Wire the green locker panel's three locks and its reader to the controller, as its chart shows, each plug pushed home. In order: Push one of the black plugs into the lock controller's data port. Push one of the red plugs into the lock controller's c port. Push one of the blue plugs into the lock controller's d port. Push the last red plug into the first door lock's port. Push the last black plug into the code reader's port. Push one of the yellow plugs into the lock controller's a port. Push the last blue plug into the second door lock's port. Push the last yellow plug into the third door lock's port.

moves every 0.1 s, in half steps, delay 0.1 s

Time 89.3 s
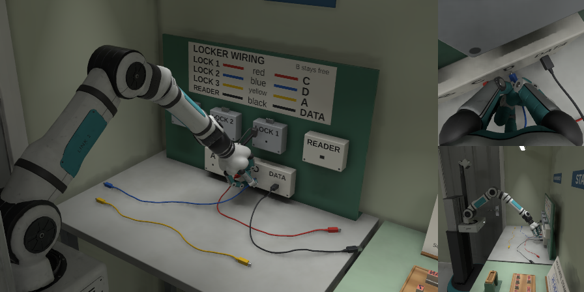C524 R525681592553576537476556420031t500519622i479506582m515520644r484520645l511513601e446573501

R498500495500502500500t500508485r504499501
R494500489501504498500t500508486r501501502
R492500488503506499500t500507489r498502501
R492500488503506499500r497502500
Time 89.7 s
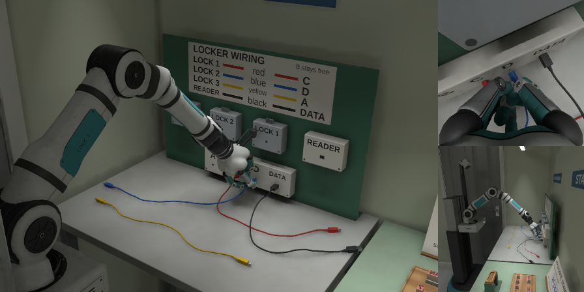C524 R524681591555575536475557422031t500520622i479506582m516522646r487520647l511513601e445572500

R494504489501506498500r497501499
R495502490t500507488
R495502490502504501500t500508487r499500500
R495500492503504499500t500508485
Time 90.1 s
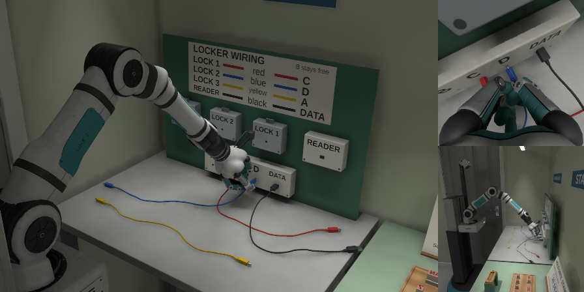C524 R523682589557575535472557423033t500519622i479506582m516522646r484521646l511513601e444571500

R496500494t500508486
Rt500507489
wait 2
Rt500507488
Rt500508486m496495500r504495500
hold
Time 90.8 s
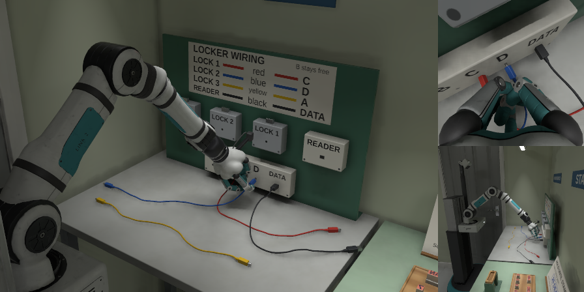C524 R523683588557574535472558423032t500519622i479506582m515521647r484521647l511513601e444571500

Rm496495500
Rt500507489m496495500r504495500
Rm496495500r504495500
Rm496495500r504495500
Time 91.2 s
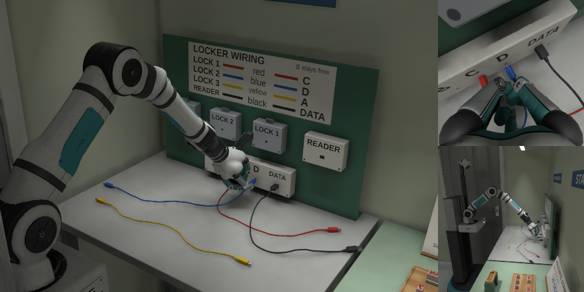C524 R523683588557574535472558423023t500520622i479506582m511516647r488515647l511513601e444571500

Rt500507488m497495500r504495500
Rt500508486m497495499r504495499
Rm496494499r504494498
Rm496495499r505494498
